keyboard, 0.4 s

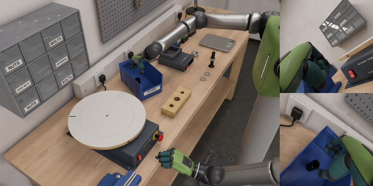R -49 867 1173, -6 100 7, -67 -9 73, 50, tips 15 14 125, 21 79 126, 4 79 126, -12 73 122, -29 78 110. L 40 859 588, -83 47 29, 44 88 -17, 0, tips 21 -44 80, 17 -48 125, 6 -43 74, -10 -40 66, -22 -39 60. Camera 973, -3 66 75, 100 4 0

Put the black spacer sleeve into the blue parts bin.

R> d12 r81 z9 thumb 0 1 0 ring 0 4 0 little 1 2 -1
